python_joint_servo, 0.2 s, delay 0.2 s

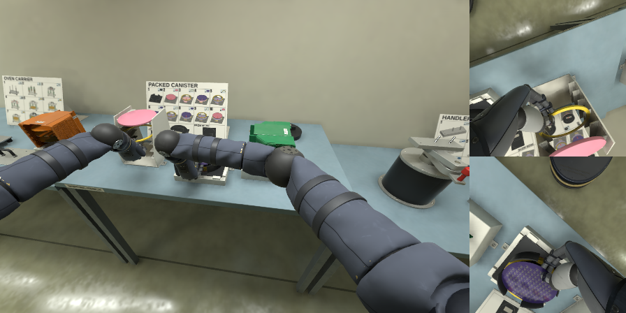R joints 81 4 -83 64 -128 91 81, 681 -50 76, 81 -39 -44, -43 12 -89, 1, tips 15 40 124, 23 56 125, 7 55 125, -10 42 56, -22 42 51. L joints 87 27 -90 65 -121 51 44, 809 179 139, 99 -9 -14, 14 -1 99, 0, tips 15 -41 125, 23 -55 125, 6 -55 126, -10 -40 63, -21 -39 57. Torso joints 654. Base. Head -17 38. Camera 133 -26 528, 75 -23 -62, -29 -96 0
right.servo_j([1.409, 0.072, -1.457, 1.110, -2.232, 1.587, 1.413])
right.gripper.move(0.001)
right.move_thumb(0.015, 0.040, 0.124)
right.move_index(0.023, 0.056, 0.125)
right.move_middle(0.007, 0.055, 0.125)
right.move_ring(-0.010, 0.042, 0.056)
right.move_little(-0.022, 0.042, 0.051)
left.servo_j([1.516, 0.466, -1.579, 1.127, -2.110, 0.891, 0.764])
left.gripper.move(0.000)
left.move_thumb(0.015, -0.041, 0.125)
left.move_index(0.023, -0.055, 0.125)
left.move_middle(0.006, -0.055, 0.126)
left.move_ring(-0.010, -0.040, 0.063)
left.move_little(-0.021, -0.039, 0.057)
torso.move(0.654)
base.move(0.000, 0.000, 0.000)
head.move(-0.298, 0.664)

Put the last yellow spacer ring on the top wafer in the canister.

right.servo_j([1.402, 0.082, -1.461, 1.161, -2.235, 1.607, 1.449])
right.gripper.move(0.004)
right.move_thumb(0.015, 0.038, 0.124)
right.move_middle(0.008, 0.057, 0.124)
right.move_ring(-0.010, 0.041, 0.056)
right.move_little(-0.021, 0.042, 0.051)
left.servo_j([1.520, 0.660, -1.581, 1.442, -2.186, 0.957, 0.891])
left.move_thumb(0.017, -0.059, 0.117)
left.move_index(0.022, -0.047, 0.122)
left.move_middle(0.005, -0.045, 0.121)
left.move_ring(-0.010, -0.040, 0.059)
left.move_little(-0.021, -0.039, 0.054)
